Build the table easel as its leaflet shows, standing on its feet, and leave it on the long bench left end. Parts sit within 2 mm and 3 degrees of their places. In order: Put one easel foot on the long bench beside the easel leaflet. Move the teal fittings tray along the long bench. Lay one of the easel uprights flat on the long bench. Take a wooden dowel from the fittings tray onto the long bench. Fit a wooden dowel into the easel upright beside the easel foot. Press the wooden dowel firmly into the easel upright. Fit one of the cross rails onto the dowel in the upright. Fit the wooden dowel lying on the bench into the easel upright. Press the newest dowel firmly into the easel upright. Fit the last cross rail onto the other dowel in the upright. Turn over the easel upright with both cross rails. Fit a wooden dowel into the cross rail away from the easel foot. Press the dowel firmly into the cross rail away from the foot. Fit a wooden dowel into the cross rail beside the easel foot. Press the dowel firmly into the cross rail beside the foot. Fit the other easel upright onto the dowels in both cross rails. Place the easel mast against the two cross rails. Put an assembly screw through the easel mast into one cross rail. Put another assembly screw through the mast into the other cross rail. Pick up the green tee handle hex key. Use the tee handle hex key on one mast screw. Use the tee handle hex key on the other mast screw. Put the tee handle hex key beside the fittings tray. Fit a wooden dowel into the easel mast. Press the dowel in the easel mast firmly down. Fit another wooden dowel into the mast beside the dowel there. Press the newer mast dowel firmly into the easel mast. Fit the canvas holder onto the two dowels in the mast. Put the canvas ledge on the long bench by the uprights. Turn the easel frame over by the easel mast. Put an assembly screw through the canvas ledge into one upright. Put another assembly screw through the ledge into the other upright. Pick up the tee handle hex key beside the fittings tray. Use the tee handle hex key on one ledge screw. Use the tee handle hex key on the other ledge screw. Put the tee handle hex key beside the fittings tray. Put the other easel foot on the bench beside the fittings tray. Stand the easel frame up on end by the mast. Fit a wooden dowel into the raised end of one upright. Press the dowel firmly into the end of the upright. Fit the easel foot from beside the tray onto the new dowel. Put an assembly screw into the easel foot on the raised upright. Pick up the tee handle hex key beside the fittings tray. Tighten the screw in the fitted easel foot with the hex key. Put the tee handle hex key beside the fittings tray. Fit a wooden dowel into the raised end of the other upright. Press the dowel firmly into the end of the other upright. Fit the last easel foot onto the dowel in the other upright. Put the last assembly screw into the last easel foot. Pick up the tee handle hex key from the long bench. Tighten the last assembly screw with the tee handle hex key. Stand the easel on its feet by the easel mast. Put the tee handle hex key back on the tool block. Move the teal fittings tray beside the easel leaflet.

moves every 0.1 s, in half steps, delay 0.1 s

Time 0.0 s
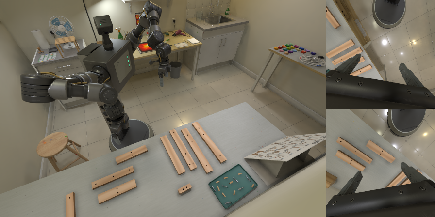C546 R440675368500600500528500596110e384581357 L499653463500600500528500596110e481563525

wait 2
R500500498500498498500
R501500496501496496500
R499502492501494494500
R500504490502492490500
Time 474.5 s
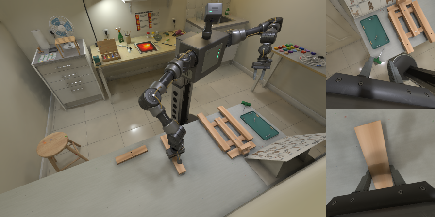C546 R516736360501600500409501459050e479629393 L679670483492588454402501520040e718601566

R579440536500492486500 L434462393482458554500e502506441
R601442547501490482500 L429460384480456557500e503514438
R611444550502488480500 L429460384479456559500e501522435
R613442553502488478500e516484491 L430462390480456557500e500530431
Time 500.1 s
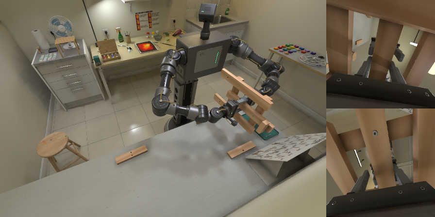C546 R620657407592500540500600498071e493648398 L614660412408501460499400500048e711657497

R492504501
R480502496
R459502489 L498500502499500494500
R434504480498498502500 L496516501503500484500
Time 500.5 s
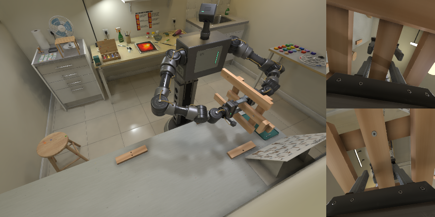C546 R617658406592500539500600499071e490648399 L614660412408503460497400500048e711656496

R415518487491492505500 L493536503509500473500
R404540501482486509500 L491552506515500462500
R403564521473480515500 L490564508520500455500
R403580533464474520500 L492570511521500451500
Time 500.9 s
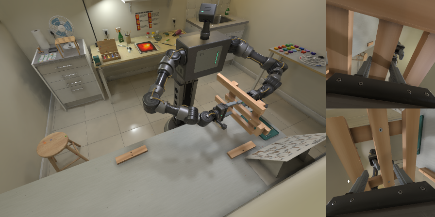C546 R599665405588510546495599488071e478643402 L613670413413530462473404489048e711648491

R401588541459468523500 L494572509519500451500
R401590543457468523500 L494568509519502451500
R399590541457468525500 L497566508519502451500
R400590539457468525500 L499564508519500451500e451442430
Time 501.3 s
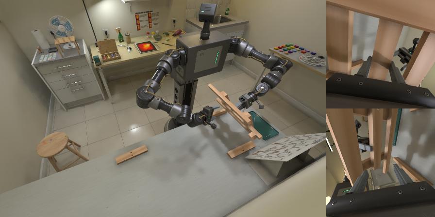C546 R582680412577533555487592463071e472636403 L612684414426560468445420477048e707641483

R409580534462470522500 L498564510519500451500
R430560528471478517500 L500562510519500451500
R456538519482486511500 L502562513521500451500
R480516509 L502560511521500451500
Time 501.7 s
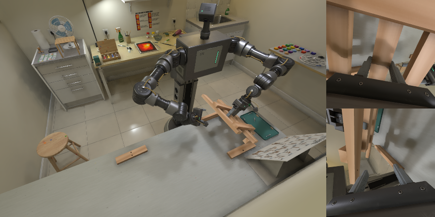C546 R565695418561556556484578440071e468629404 L612700416456588481420452465048e691629465

L502562511519502451500
R498500502 L502560511519502451500
L502556511516500454500
L502554511513500464500e404494458
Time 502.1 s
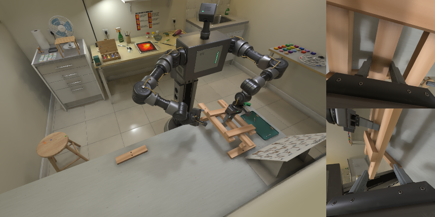C546 R565696418560557556484577439071e468629404 L612711417484599494410483461048e675626454

Re503492496 L503552507509502475500e428500473
L506550503505502485500e452508485
L504540501e475514493
L502528500
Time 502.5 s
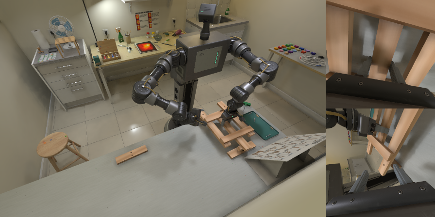C546 R564696418560557556484577439071e468628404 L612723418500600500408500461048e659627448

L500512500
hold
hold
hold
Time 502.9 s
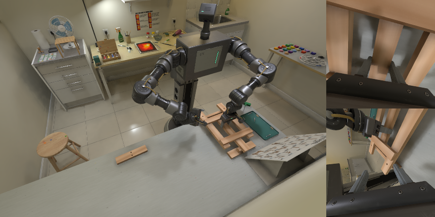C546 R564696418560557556484577439071e468628404 L613727418500600500408500461048e658630448

L498496500
L498498500
L498500500498500498500
L500498500
L500498502
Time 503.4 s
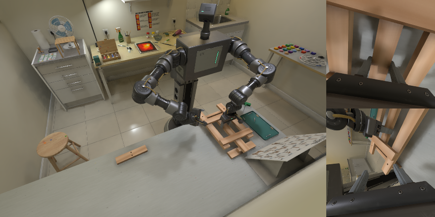C546 R564696418560557556484577439071e468628404 L612728418501600500408501461048e657631448

L502498502
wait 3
L502496502
L502494502
L501494504
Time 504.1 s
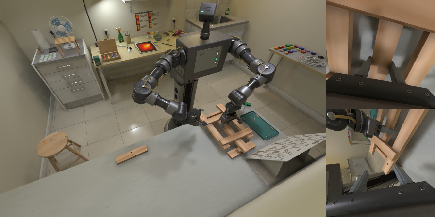C546 R564696418560557556484577439071e468628404 L612728418501600500408500461048e657631448

L503496505
L501498504
hold
hold
L499496504
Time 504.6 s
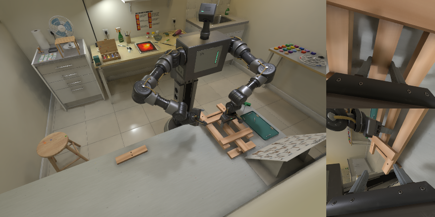C546 R564696418560557556484577439071e468627404 L613728418501600499408500461048e658631448

L499494504
hold
L500498502
hold
L497500504
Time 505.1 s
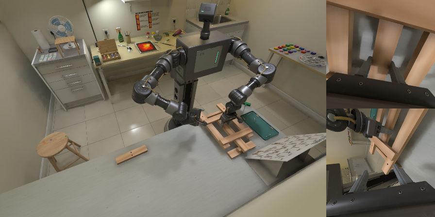C546 R564696418560557556484577439071e468628404 L613728419501600499408500461048e658631448

hold
hold
L497500504500500500521
hold
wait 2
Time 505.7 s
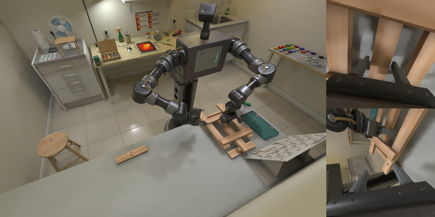C546 R564696418560557556484577439071e468628404 L612728419501600499408500461069e658631448

L502494500
L502484500
L500466500
L500446500
